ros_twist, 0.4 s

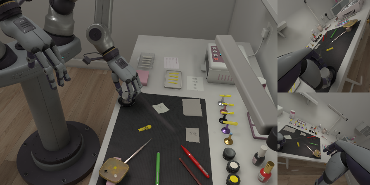R 566 -163 282, 0 0 -100, 98 20 0, 106, tips 16 -12 136, 28 115 137, 5 116 138, -18 116 134. L 571 111 41, 8 4 -100, -99 -10 -9, 34, tips 16 -24 137, 24 -73 138, 6 -75 138, -13 -68 134. Camera 1128 -383 660, -55 55 -63, 71 71 0

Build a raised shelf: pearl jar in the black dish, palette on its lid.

right_twist: {linear: {x: 0.000, y: 0.000, z: 0.000}, angular: {x: 0.00, y: 0.00, z: 0.00}}
right_gripper: {position: 0.106}
right_thumb: {thumb_x: 0.000, thumb_y: 0.000, thumb_z: 0.000}
right_index: {index_x: 0.000, index_y: 0.000, index_z: 0.000}
right_middle: {middle_x: 0.000, middle_y: 0.000, middle_z: 0.000}
right_ring: {ring_x: 0.000, ring_y: 0.000, ring_z: 0.000}
left_twist: {linear: {x: 0.000, y: 0.000, z: 0.000}, angular: {x: 0.00, y: 0.00, z: 0.00}}
left_gripper: {position: 0.043}
left_thumb: {thumb_x: 0.000, thumb_y: 0.017, thumb_z: 0.001}
left_index: {index_x: 0.000, index_y: -0.016, index_z: 0.000}
left_middle: {middle_x: 0.000, middle_y: -0.018, middle_z: 0.001}
left_ring: {ring_x: 0.000, ring_y: -0.016, ring_z: 0.000}
